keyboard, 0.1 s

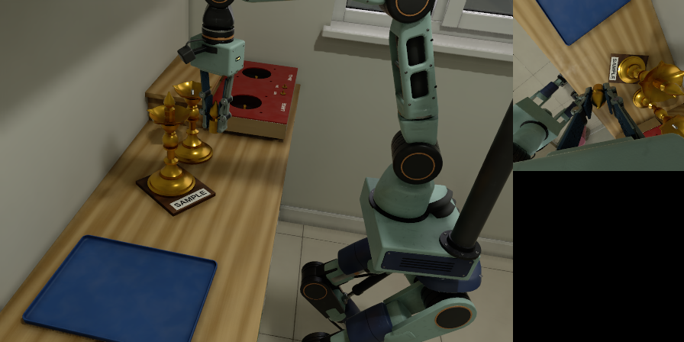R -52 465 865, 0 100 -1, -89 0 46, 25. Base. Camera 739, 5 57 82, 100 -9 0

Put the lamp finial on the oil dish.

> d5 r6 w14 q4 x25
